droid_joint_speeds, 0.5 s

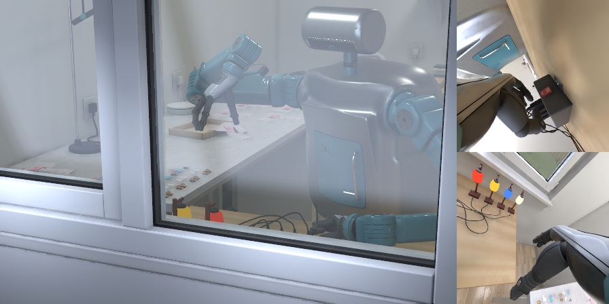R joints 98 50 -45 141 79 -115 78, 420 -202 258, 0 0 -100, 100 0 0, 96, tips 15 -12 123, 21 106 124, 4 106 125. L joints 11 55 -6 108 129 -69 -159, 441 214 60, 63 -71 -32, 73 68 -5, 12, tips 18 -27 106, 17 -66 108, 6 -43 72. Torso joints 180. Camera 1492 1546 703, -52 -82 -25, -84 54 -1

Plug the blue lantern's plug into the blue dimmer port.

[-0.01, 0.00, 0.00, 0.00, -0.01, 0.01, 0.00, 0.00, 0.000, 0.000, 0.000, 0.000, 0.000, 0.000, 0.000, 0.000, 0.000, -0.13, -0.03, 0.19, 0.03, -0.01, -0.09, 0.02, 0.87, 0.000, 0.000, 0.000, 0.000, 0.000, -0.002, 0.000, 0.000, 0.000, 0.002]
